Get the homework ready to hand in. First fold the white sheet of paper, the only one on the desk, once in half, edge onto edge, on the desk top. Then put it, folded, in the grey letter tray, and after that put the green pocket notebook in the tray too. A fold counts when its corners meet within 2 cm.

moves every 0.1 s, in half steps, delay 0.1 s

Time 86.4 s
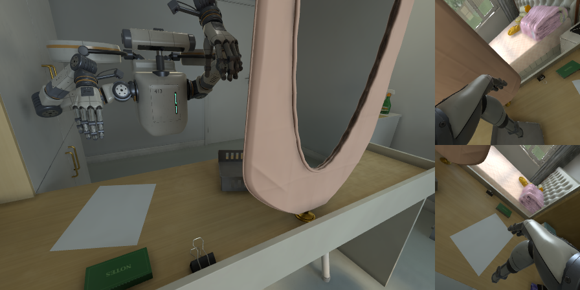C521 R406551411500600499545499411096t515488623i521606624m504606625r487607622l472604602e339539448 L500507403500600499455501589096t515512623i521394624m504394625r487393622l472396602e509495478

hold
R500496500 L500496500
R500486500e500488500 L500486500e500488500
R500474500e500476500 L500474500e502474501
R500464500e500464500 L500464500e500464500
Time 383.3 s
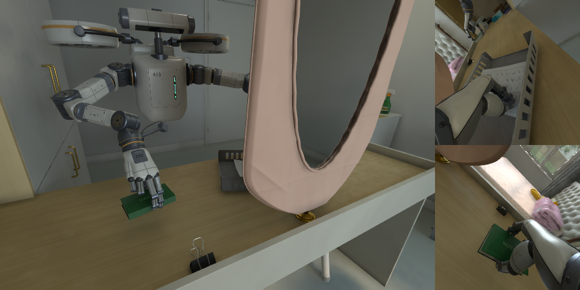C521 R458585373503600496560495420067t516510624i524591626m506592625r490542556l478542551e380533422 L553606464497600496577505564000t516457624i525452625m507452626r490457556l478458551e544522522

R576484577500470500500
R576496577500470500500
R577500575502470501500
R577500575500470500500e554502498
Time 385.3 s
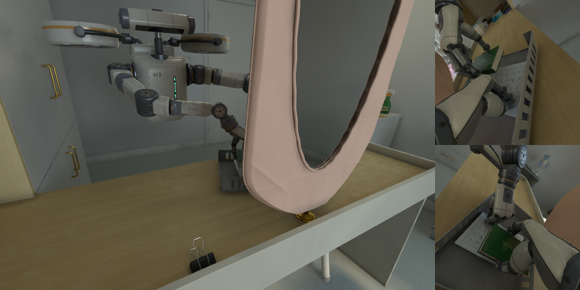C521 R531588445503600500600497505067t516510624i524591626m506592625r490542556l478542551e438534437 L553606464497600496577505564000t516457624i525452625m507452626r490457556l478458551e544522522

hold
R500500500
hold
R500506500
R503514499
R504526501
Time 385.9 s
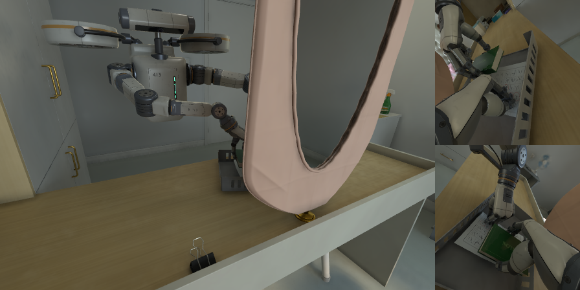C521 R531588445504600500600496504067t516510624i524591626m506592625r490542556l478542551e438534437 L553606464497600496577505564000t516457624i525452625m507452626r490457556l478458551e544522522

R506536502
R507536500
R508532498
R509528501
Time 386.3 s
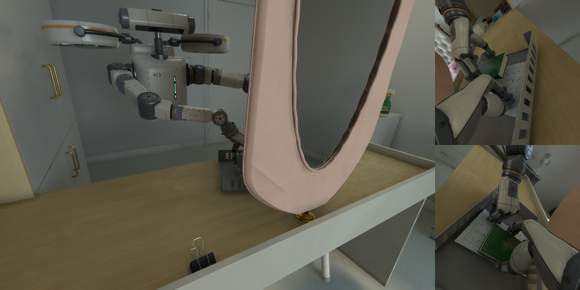C521 R532595445504600500600496504067t516510624i524591626m506592625r490542556l478542551e440538440 L553606464497600496577505564000t516457624i525452625m507452626r490457556l478458551e544522522

R509526501
R507524500
R503520499
R501518498
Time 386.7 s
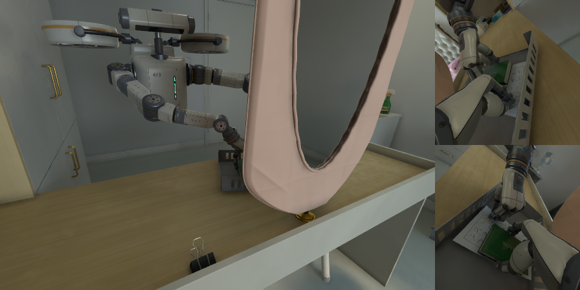C521 R533600445503600500600497504067t516510624i524591626m506592625r490542556l478542551e442540444 L553606464497600496577505564000t516457624i525452625m507452626r490457556l478458551e544522522

R501520498
R502514501
R500506500
R500502500
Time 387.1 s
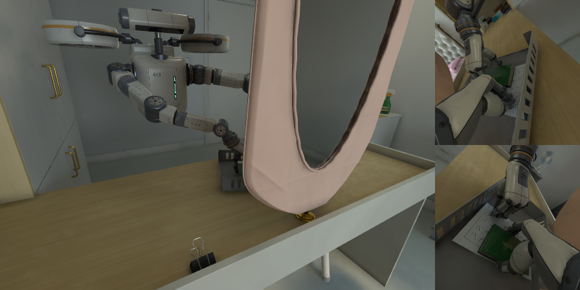C521 R533605445504600500600496504067t516510624i524591626m506592625r490542556l478542551e443542446 L553606464497600496577505564000t516457624i525452625m507452626r490457556l478458551e544522522

hold
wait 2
L501498503
L502488504
L502476501
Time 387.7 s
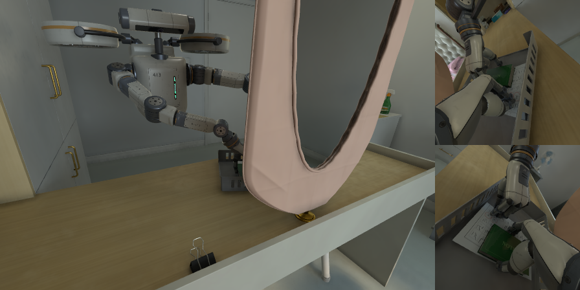C521 R533605445504600500600496504067t516510624i524591626m506592625r490542556l478542551e443542446 L553605464497600496577505564000t516457624i525452625m507452626r490457556l478458551e544522522

L500466500
Rt501523497i499490500m500486499r500501500 L504450501
L509434504e504466519
L514418504
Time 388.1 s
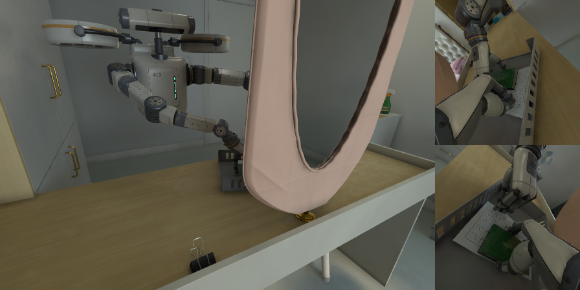C521 R533605445504600500600496504067t516510624i524591626m506592625r490542556l478542551e443542446 L553598464497600497577505564000t516457624i525452625m507452626r490457556l478458551e545518526

L517404507t499499500i499499500m499499499r500501501l501501501
L523398513499500502500t499500500i499498500m499498499r500502505l501502504
L527400520497498505500t500500499r500502506l501502505
L538412537493494510500t500498499i499501500m499501499r500501506l501501505
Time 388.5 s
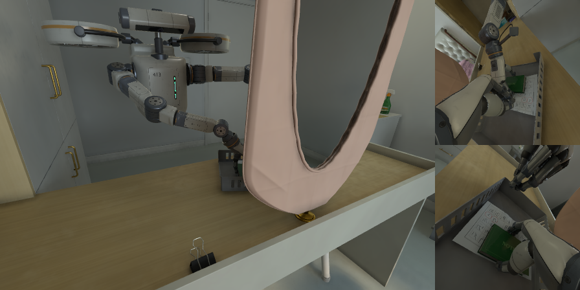C521 R533605445504600500600496504067t516510624i523591626m506591625r490543556l478542551e443542447 L557577466497600496577505564000t515457625i525449625m506450626r490458558l478459553e545510532

L543426548491492513500t500497499i499503500r500500503l500500502
L528458533493494510500t500496499i499503499m500502499r500499500
L509488511t500497499l500500499
Lt501498499i500501499m500501499r500500499
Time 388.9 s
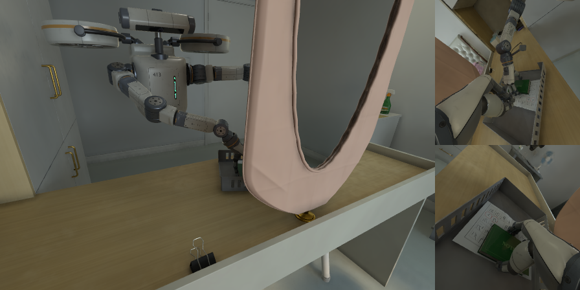C521 R533605445504600500600496504067t516510624i523591626m506591625r490543556l478542551e443542447 L564562474490599490573515567000t515457624i524450626m506449626r490459563l479460557e544509538

L498502499500500500500t501498499
Li500499500r500501501l500500501
hold
Lm500501500
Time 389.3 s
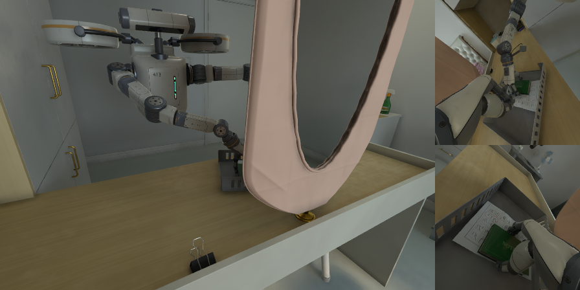C521 R533605445504600500600496504067t516510624i523591626m506591625r490543556l478542551e443542447 L564562474489599490573515567000t515458624i524451625m506450625r490460563l478460557e544509538

Lt501496499r500500499l501500499
Lr500499499
Lt500497499i501499500
hold
Lt500498499i501498500
Rt501522498i500491501m500487499 Lr500500501l500500501
Rt500509501i500498501m500495500r500498502l501498502
Rt499491502i500507501m500505501r500499504l501498506 Lt500497499m500501499
Rt500483499i500508500m500510500r500498508
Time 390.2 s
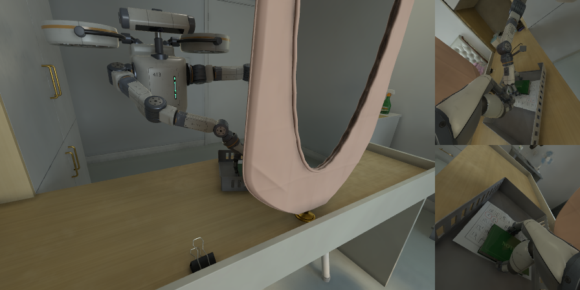C521 R533605445504600500600496504067t516509625i524591626m507592625r490542557l478542551e443542447 L564562474489599490573515567000t514458624i524452625m506450625r490459563l479460557e544509538

Rt500482497i500510498m500511499r500499505l500499504 Lr500500499l500500499
Rt500489498i500505499m500507500r500500502
Rt500496499m500502500r500500502l500500502
Rl500500502 Lr500500499
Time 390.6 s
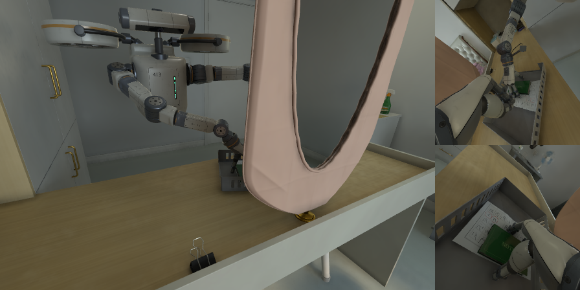C521 R533605445504600500600496504096t515490624i524603625m507603625r490541563l478539557e443542447 L564562474489599490573515567000t514458624i524452625m506450625r490459562l479460556e544509538

Rt500502501 Ll500500499
Rr500500502
Rl501500501
hold
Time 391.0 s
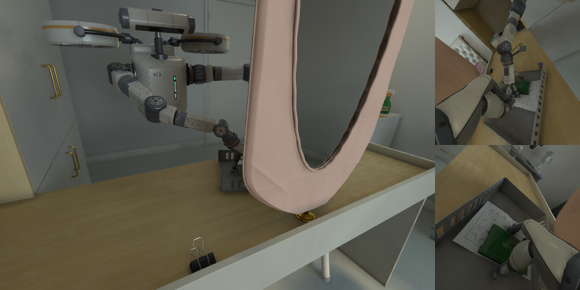C521 R533605445504600500600496504095t515492624i524602626m507602625r490541566l478539559e443542447 L564562474489599490573515567000t514458624i524451625m506450625r490459562l478460556e544509538

hold
hold
R498500499
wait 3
Lt500497498
hold
Lm500502499
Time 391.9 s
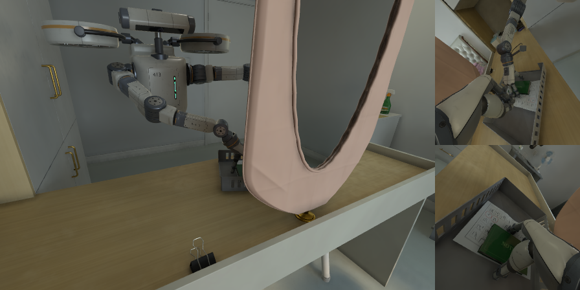C521 R533605445504600500600496504095t515492624i524602626m507602625r490541566l479539560e443542446 L564562474489599490573515567000t514458624i524451625m506450625r490459562l478460555e544509538

R500496500 Lt500497499i501498500r500500499
R500488500
R500478500
R500468500 Lm500501500
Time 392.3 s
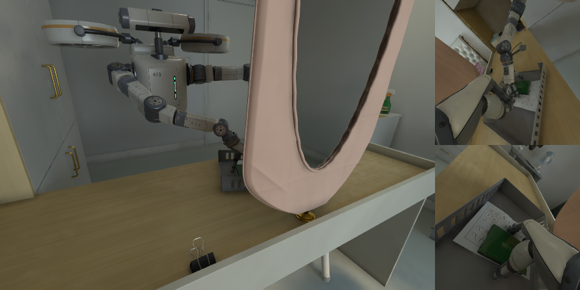C521 R533604445504600500600496504095t515492624i524602626m507602625r490541566l479539560e442541446 L564562474489599490573515567000t514459623i524452625m506450625r490459561l478460555e544509538

R494460498499498497500t500510500i500492500m500491500
R476454496501498491500t500512500i500490500m500488500e458488451
R455454492501496484500t500511500i500491499m500488500e430496435
R436456489502494475500t500503500i500491500m500495500e399506431
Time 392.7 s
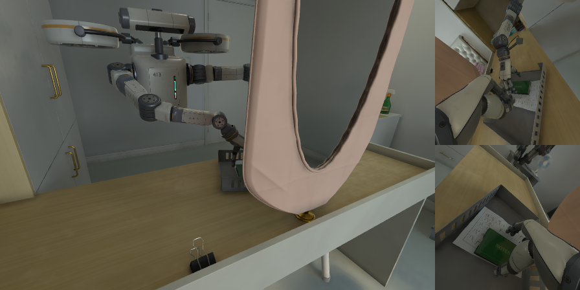C521 R531595445507600500600493505079t515500625i524594626m507595625r490541566l479539560e438539439 L564562474489599490573515567000t514459623i524452625m506450625r490459561l478460555e544509538

R425460486504496469500t500510500i500491500m500490500
R420466480505498467500t500512500i500488500m500488500
R422476472504502469500i500489500m500488500
R431488464504510469500t500510500i500490500m500495500
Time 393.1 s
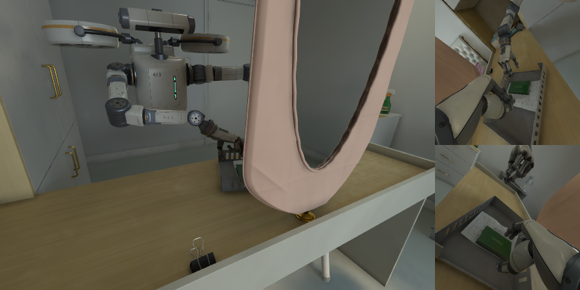C521 R516586441529596502596471508056t515511625i524582626m507582626r490541566l479539560e414542426 L564562474489599489573515567000t514459623i524452625m506450625r490459561l478460555e544509538

R441498459504516469500t500502500m500495500
R448508451501520469500t500503500m500496500
R454512450499520473500t500500499i500498500m500499500
R455514451498520474500t500508499i500496499m500497499r500500498l500500499
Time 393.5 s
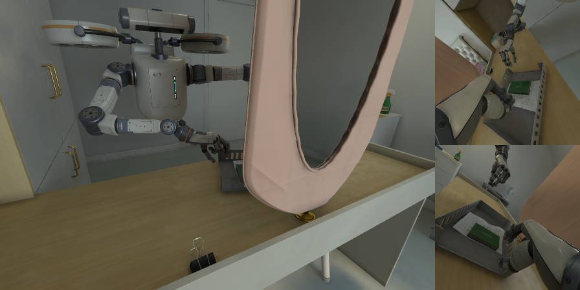C521 R503584432551586498586449497040t515518625i524573626m506574626r490541566l479539560e391551429 L564562474489599490573515567000t514459623i524452625m506450625r490459561l478460555e544509538

R455514451496522473500t500501500i500500499m500499500r500499500l500499500
R454514450494522472500t500507499i500497499m500495499r500500499l500500499
R457518452495522475500t500499500i500502500m500500501r500500501l500500501
R461532457494518479500i500502501m500501500 Lt500497499
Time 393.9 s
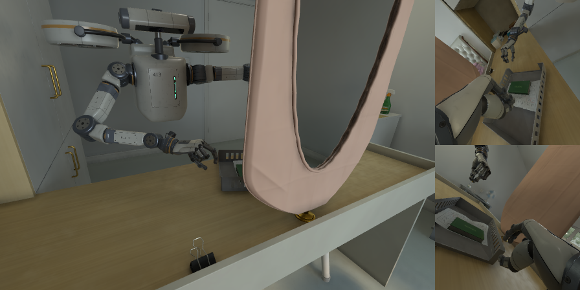C521 R494586420566574487573433486034t515523624i524571625m506572625r490540566l479539559e379561440 L564562474489599490573515567000t514459623i524452625m506450625r490459561l478460555e544509538

R468544465496512485500t500497501
R479554474498508492500
R487554484
R494534494
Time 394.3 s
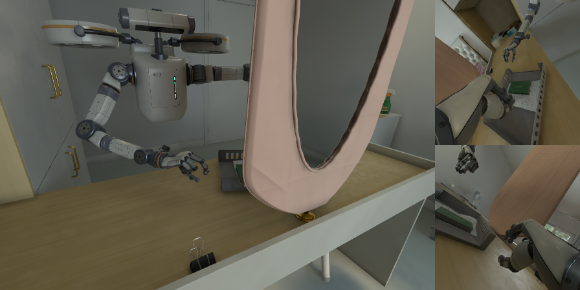C521 R487595412572565478563424481036t515521624i524573626m506573625r490540566l479539560e376566448 L564562474489599490573515567000t514459623i524452625m506450625r490459561l478460555e544509538

hold
R500500500
hold
R497496501t500494500i500506500m500506500 L502500501t500498499i501497500m500500499
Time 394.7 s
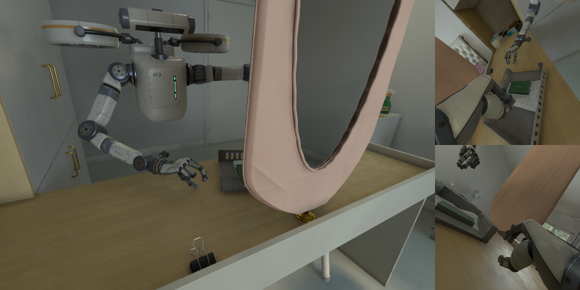C521 R486599411572565478562424481036t515521625i524573626m506573625r490540567l479539560e377567448 L564562474489599490573515567000t514459623i524452625m506450625r490459561l478460555e544509538

R490484501501500506500t500482500i500518500m500518500 L503496507t500508501i503488502m501490501r500500501l501500501
R483468501503502509500t500478500i500522500m500522500 L504492515t499525502i503472503m501475502r500500502l500500502
R474450500504504515500 L504486522t500534501i501463501m500467501l500500503
R466440501507506519500 L506484528i500473498r500500502l500500502
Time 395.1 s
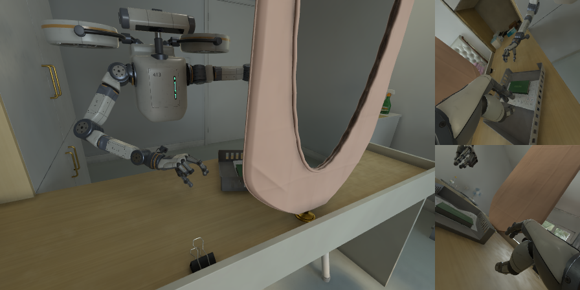C521 R483594411569569478566428479074t515503625i524592626m507592625r490540567l479539560e374565447 L565561476489599490573515567025t514474625i527434629m507433627r490459562l478460557e544509539

R463436502507506519500 L507484529i498486498m500487499r500500502l500500502
R465438503507506519500 L507486529t500504499i498496498
R466436501507506519500 L507484526i498499499r500500502
R463436502508504520500 L507486526
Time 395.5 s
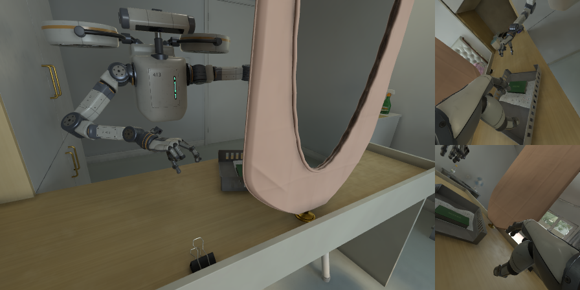C521 R475580412557580478575439472083t515498625i524596626m507596625r490540567l479539560e365559445 L566557482489599489573515567064t514493624i525414626m507414626r490459564l478460559e543510543

R463436502508504520500 L503492517t501500500
R467444502508504517500
R480466501505504511500 Lt501499500
hold
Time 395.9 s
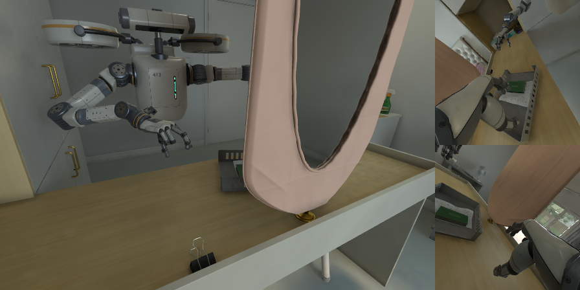C521 R467568412545587481581451467083t515498625i524596626m507596625r490540567l479539560e360548439 L567556485489599489573515567064t515493624i524414625m507414626r490459566l478460559e542510545

hold
hold
hold
hold
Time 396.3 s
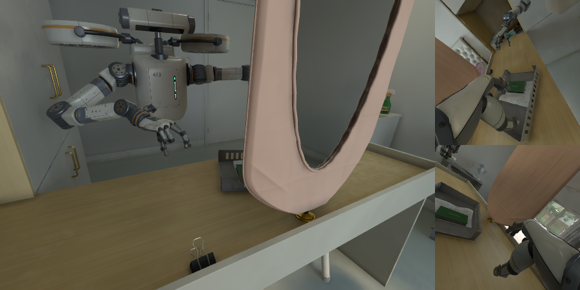C521 R467568412544588482581452466083t515498625i524596626m507596625r490540567l479539560e359547438 L567556485489599490573515567063t515492624i524414625m507414626r490459566l478460559e542510545

hold
hold
hold
hold
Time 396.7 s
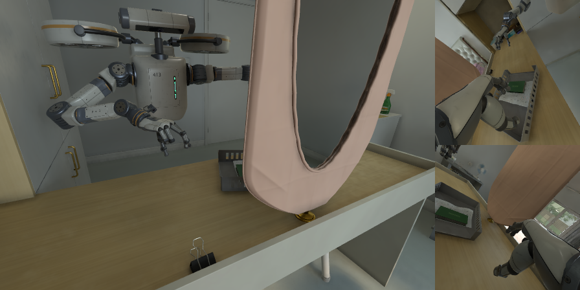C521 R467568412544588482581452466083t515498625i524596626m507596625r490540567l479539560e359547439 L567556485489599490573515567063t515492624i524414625m507414626r490459566l478460559e542510545

done
